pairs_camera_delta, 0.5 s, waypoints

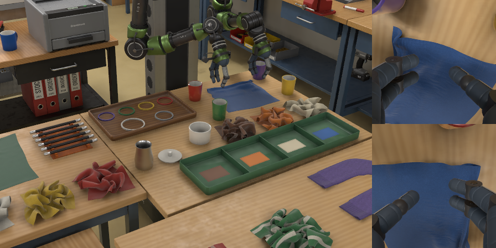R 144 -183 2154, -1 86 50, -46 -45 76, 36, tips 0 -27 145, 12 26 147, -12 26 146. L 329 -228 2241, -2 86 51, 65 39 -65, 36, tips 0 27 146, 12 -26 147, -12 -26 147. Base. Camera 1003, 1 -86 -50

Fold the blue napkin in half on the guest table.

R: position x=-18 y=-12 z=+22 rotation rx=+0.0 ry=+1.1 rz=+0.7 grip=+1 thumb thumb_x=+0 thumb_y=+0 thumb_z=+0 index index_x=+0 index_y=+0 index_z=+0 middle middle_x=+0 middle_y=+0 middle_z=+0 | L: position x=-16 y=-11 z=+18 rotation rx=+0.0 ry=+1.4 rz=+0.8 grip=-1 thumb thumb_x=+0 thumb_y=+0 thumb_z=+0 index index_x=+0 index_y=+0 index_z=+0 middle middle_x=+0 middle_y=-1 middle_z=+0 | base forward=+24 left=-4 turn_left=+1.3
